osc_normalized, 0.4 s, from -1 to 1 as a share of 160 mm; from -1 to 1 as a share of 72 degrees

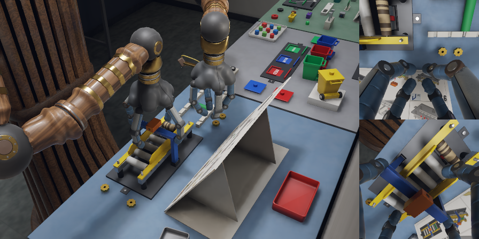R 395 -16 119, 0 0 -100, 100 1 0, 147, tips 0 -85 180, 68 0 179, 0 81 179, -68 0 179. L 496 151 120, 0 0 -100, -71 70 0, 24, tips 0 22 179, 21 0 178, 0 -22 178, -21 0 178. Base. Camera 917 -655 827, -43 64 -63, 84 54 -3

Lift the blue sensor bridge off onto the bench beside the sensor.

[0.003, -0.011, 0.164, 0.000, 0.000, 0.000, -0.34, 0.000, 0.015, -0.010, 0.010, 0.000, -0.001, 0.000, 0.006, -0.006, -0.010, 0.000, -0.001, -0.003, -0.008, -0.004, 0.000, 0.000, 0.000, 0.75, 0.000, 0.000, 0.000, 0.000, 0.000, 0.000, 0.000, 0.000, 0.000, 0.000, 0.000, 0.000, 0.000, 0.000, 0.000]
